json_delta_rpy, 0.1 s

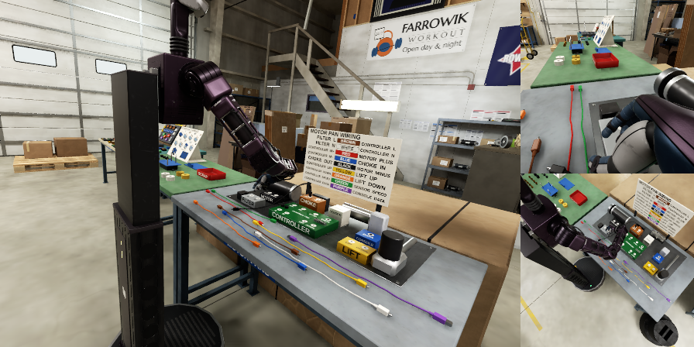R 394 -68 112, -56 33 -76, 50 86 0, 14, tips 13 21 104, 13 59 106, 5 36 62, -8 34 56, -18 33 50. Base. Camera -332 -933 463, 64 73 -24, 77 -64 8

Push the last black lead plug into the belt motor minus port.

{"arm": {"position": {"x": 0.2, "y": -0.1, "z": -1.8}, "rotation": {"roll": 0.0, "pitch": 0.0, "yaw": 0.4}}}
